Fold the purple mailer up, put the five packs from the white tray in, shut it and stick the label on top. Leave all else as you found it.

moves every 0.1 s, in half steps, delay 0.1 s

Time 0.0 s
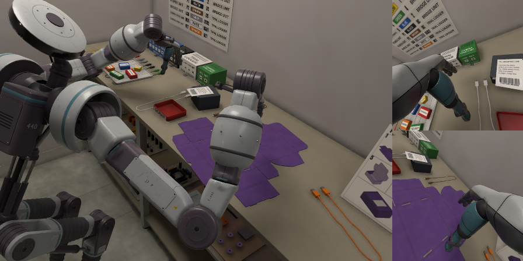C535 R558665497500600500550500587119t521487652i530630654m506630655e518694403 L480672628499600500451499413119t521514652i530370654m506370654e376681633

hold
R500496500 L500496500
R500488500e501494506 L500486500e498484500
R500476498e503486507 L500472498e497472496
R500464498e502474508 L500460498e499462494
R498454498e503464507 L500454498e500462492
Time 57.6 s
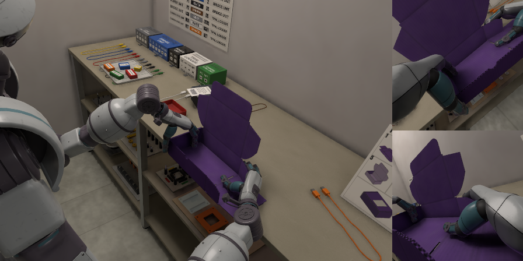C535 R551708472462545581570457557059t544525652i530605655m506603655e484702327 L497702508500600499409500458100t521502653i530382655m507381655e376708495

R503528493 Lm493503499
L499498515
L499496515
L498488513m492503500
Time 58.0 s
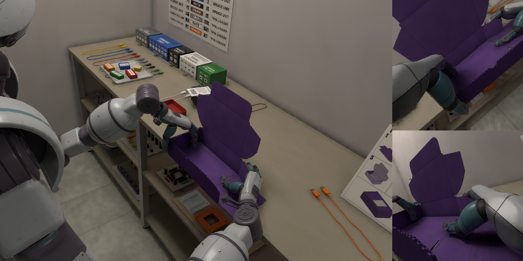C535 R551709472462546580570457558058t545526652i530606655m506603655e484702326 L497702508500600499409499459100t521502653i530382655m508381654e376708495

L500480510502490500500
L502468508499492506500
L503458507494492513500m492502499
L508454511490492524500m493502499
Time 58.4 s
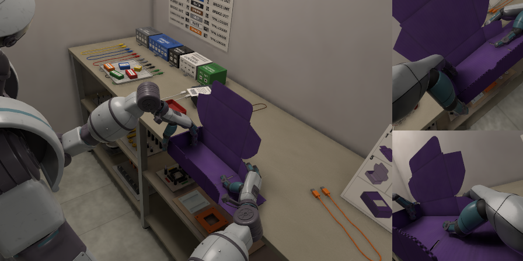C535 R551709472462546580570458558058t546526652i530605655m506603655e484701326 L497700507497600499409497459100t521502653i530382655m506382655e379707496

L513458516487492529500
L525464526490494524500
L532472530496494513500
L530482531m496501499
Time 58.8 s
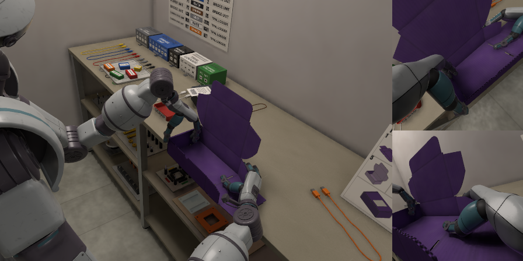C535 R551709472462546580570458558058t546526652i530605655m506603655e484701326 L498692508480598490411478460100t521502653i530382655m504383655e395700500

L523490524
L514496518m497499499
L506496511502494500500
Lm498498500
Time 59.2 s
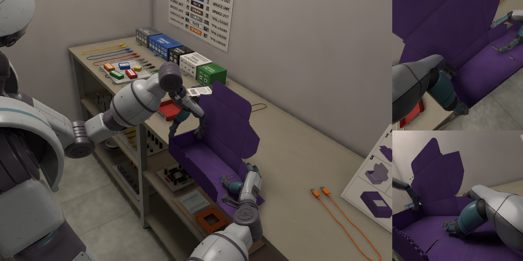C535 R551709472462546580570457557058t546526652i530605655m506603655e484702326 L503690511478597489412476460099t521502653i530382655m504385654e400697502

Lm498497500
hold
L504502511504498499500m498497500
L505506515504502499500m499497500
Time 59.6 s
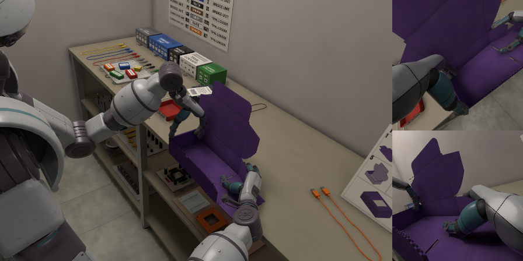C535 R551709472462546580570457557058t546526652i530605655m506603655e484702326 L503690512478597489412475459099t521502653i530382655m504383654e400697502

L503512518504504497500
L503520516504504497500
L502528512503500495500m498496500
L502530510503498495500m497496500
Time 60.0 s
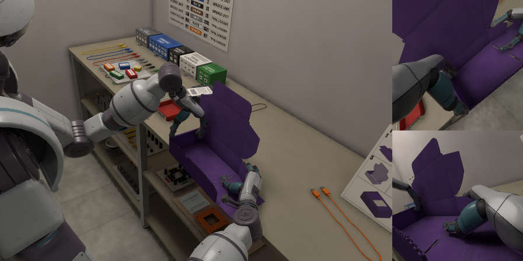C535 R551709472462546580570457557058t546526652i529605655m506603655e484702326 L503692513479597492410478463100t521502653i530382655m506383654e399697503

L500530508503496495500
L500534508
Lt500496501
L499532506501498496500
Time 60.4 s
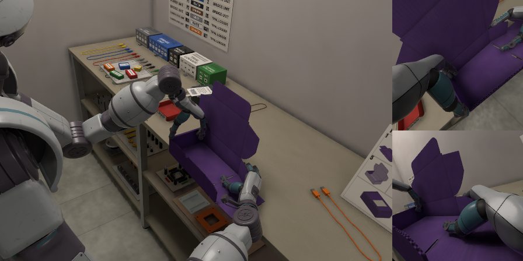C535 R551709472462546580570457557057t546526652i529605655m506603655e484702326 L504693513480598492410479462103t521506652i530382655m506382654e397697502

L497530507t500495502m497497500
Lt500494502
Lt500493502
Lt500493501
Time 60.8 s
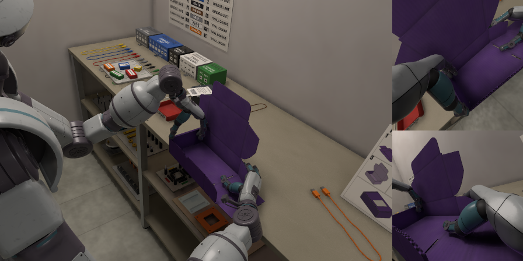C535 R551709472462546580570457557057t546527652i529606655m506603655e484702326 L504693513479597491410478463104t521505653i530382655m506380654e398697502

L497520507t500493501m497499500
L497504505504498491500t500492501
L497482493507504484500m497500500
L495460473511512473500m497502500
L494448458512516467500
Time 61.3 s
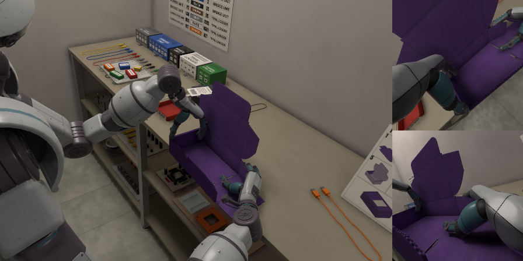C535 R551709472462546580570457557057t546526652i530605655m506603655e484702326 L503692513481598493409480464100t522501653i530382655m505378654e397698502

L494456456509516472500t500503500m502502500
L498472470504512481500t500504499
Lt500504499m503501500
L504500497500502498500
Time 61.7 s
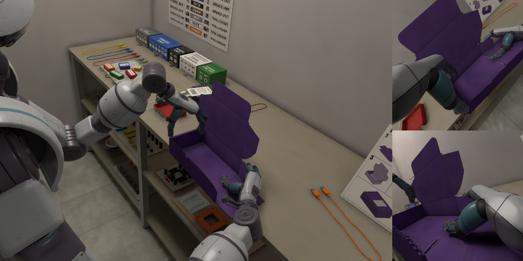C535 R551709472462546580570457557057t546526652i529605655m506603655e484702326 L502682505499600500404499473098t522500654i530382655m504381654e391701501

R503526495
Lt500501500
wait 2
L506504501
L506506499
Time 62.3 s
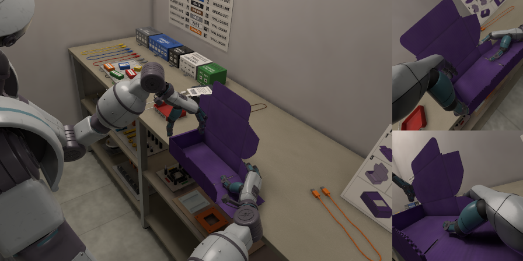C535 R551709472462546580570457558057t546526652i529605655m506603655e484702326 L502682505501600500403501474100t521502653i530382655m506381654e391701501

L506504499
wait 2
L504504501
L506504501500502500500t500497500i500501500m500502500
L510504500500512500500t500494500i500505500m500505500
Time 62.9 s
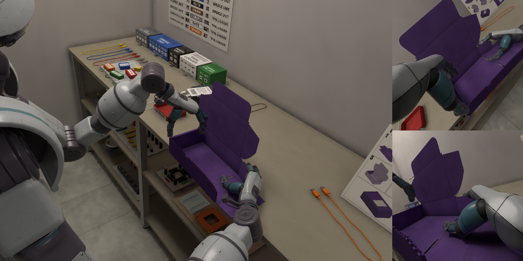C535 R551709472462546580570457558057t546526652i529605655m506603655e484702326 L503682505501600500403501474100t521502653i530382655m506381654e391701501

L516506499500524502500t500491500i500508500m500508500
L522506500500534502500t500490500i500510500m500510500
L524506499500538502500t500489500i500511500m500511500
L524508499500540500500t500488500i500511500m500512500
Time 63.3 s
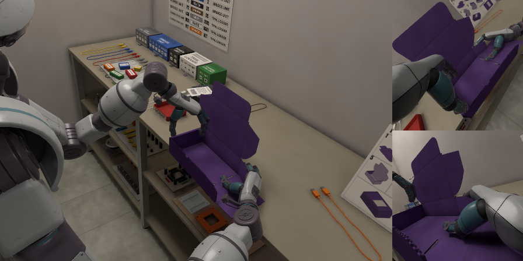C535 R551709472462546580570457558057t546526652i529605655m506603655e484702326 L505682504500600501401500488084t522494653i530389655m506389654e392699503

L524508499500542500500t500489500i500511500m500512500
L526506499498542500500t500490500i500510500m500510500
L526506499498542500500t500495500i500504500m500501500
L526506497498542500500t500503500m500501500
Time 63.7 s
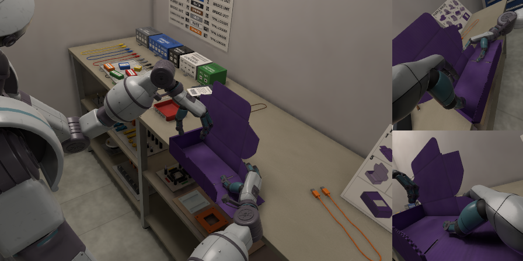C535 R551709472462546580570457558057t546526652i529605655m506603655e484702326 L509683504500600501401500516057t522481653i530403655m506404654e394695508

L524508497500542502500t500501500i500502500m500502500
L526506499500542502500i500502500m500501500
L526506499500540502500t501487499i500508499m500503499
L526506497498540500500t500499500i500501500m500501500
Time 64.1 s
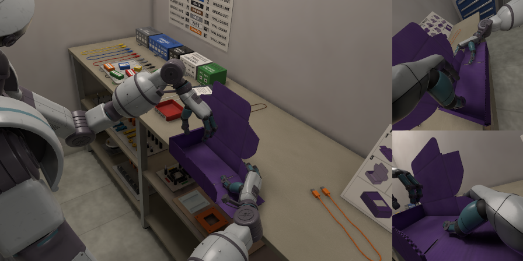C535 R551709472462546580570457558057t546526652i529605655m506603655e484702326 L513684504499600501411499545054t522481653i530406655m506405654e399690511

L526508497498542500500t500498500i500501500e537478503
L524520499500540502500t499503500i500497500
L524534499500534502500
L514562499500520502500
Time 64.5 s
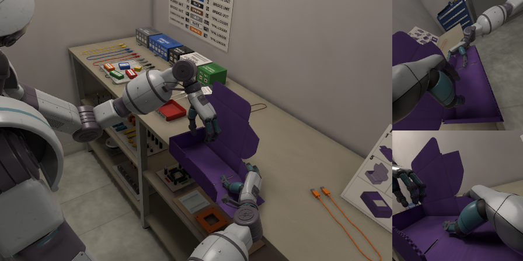C535 R551709472462546580570457558057t546526652i529605655m506603655e484702326 L518685503499600501427499568049t522476653i530408655m506406654e406685513

L508584500500508500500
L502594502
L504586501
L504564501
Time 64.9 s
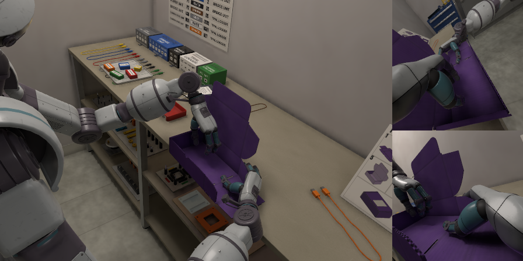C535 R551709472462546580570457558057t546526652i529605655m506603655e484702326 L519700503499600501434498575050t521477653i530407654m506406654e405688511

L504546499
L502532502
R503522495 L502538502i500499501
R506508497 L502540502
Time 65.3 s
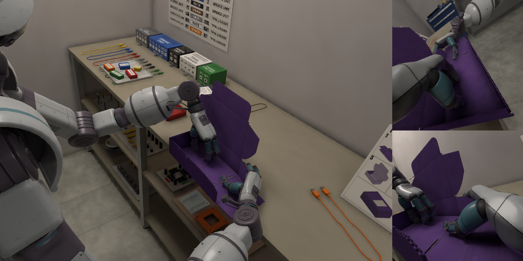C535 R551709472462546580570457557057t545526652i529605655m506603655e484702327 L519706503500600501434499575049t521477653i530408654m506407654e403690509

R509492494499498494500 Lt500500501
R517478491492500500500 Li500498502m499499501
R524474485483504505500
R531476480476506511500 Li500496502
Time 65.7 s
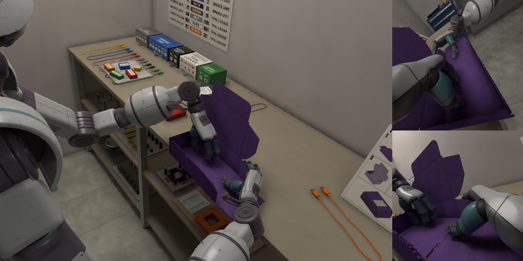C535 R551706471462547579571459558063t534520654i529605655m506603655e487699324 L519706503500600501434499575049t521478653i530409654m506407654e403690509

R534484477470508516500
R535486479467510521500t498500499i500501500 Lt500498500i500494501
R535488481465512521500i500501500 Li500493501
R531490484469512520500 Lt501497500m500498500
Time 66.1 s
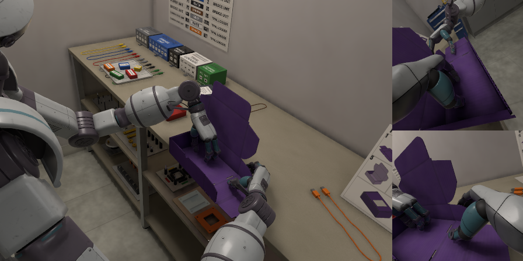C535 R557701466461557572578479560071t522512654i530603655m506603655e501684315 L520706503500600500434500575050t521479653i530410655m505407655e403690509

R530494486473510517500e536458497 Li500493501
R519498492 Li500492501
R514500497493502503500
Lm501500500
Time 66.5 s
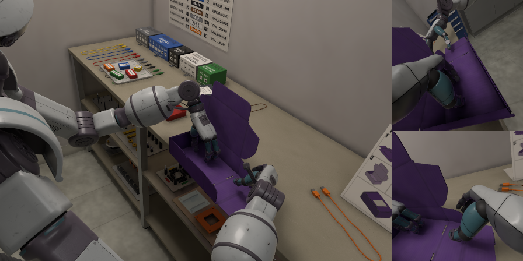C535 R562699463458564564583498556070t522513653i530603655m506603655e508675314 L519706503500600501434500575050t521478653i530409654m505406655e403690509

Li500492501
Lt500498500
Li500491501
Lm500501500
R505508505 Li500491501
R507508507
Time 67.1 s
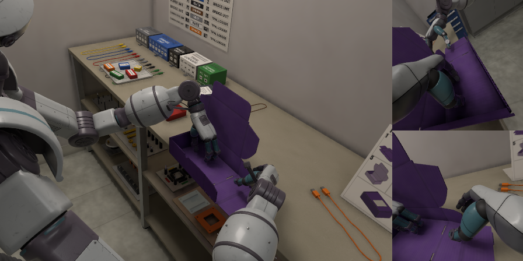C535 R562699463458565564583499556070t522513653i530603655m506603655e508675314 L519706503500600501434499575050t522477653i530408654m506406654e403690509

R507508505 Li500490501
hold
Lm500502500
R505506503
R498506502t500503500i500498500m500497500 Li500489502m499502500
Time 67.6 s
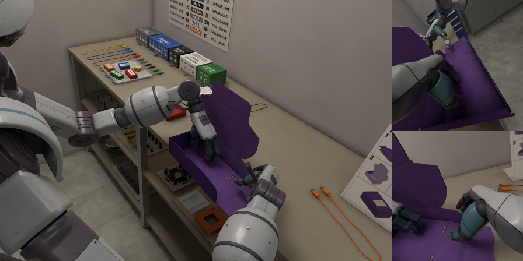C535 R562700463458565564583499556070t522513653i530603655m506603655e508676314 L519706503500600501434499575050t522477653i530408654m506406654e403690509

R480504500498502502500t500506500i500494500m500495500
R458502494499504504500i500491500m500495500
R440502487t499505500i500495500m500495500
R432504487t499504500i500495500m500495500 Li500489501m500499500
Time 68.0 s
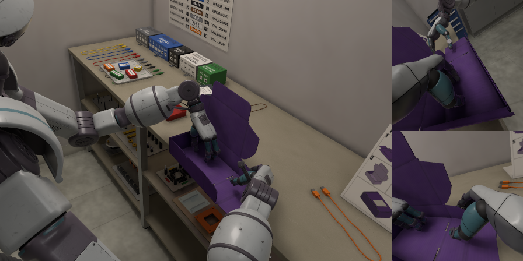C535 R556699462459565564584500554059t522518653i530597655m506598655e507676312 L519706503500600500434500575048t522477653i530408655m505408654e403690509

R429506502i501500500
R431504522t500499500i500499500m500499500 Lt499499501i500488501
R437504543500502502500t501505499i500495499m500498499
R446504555500508502500t501506499i500494499m500498499
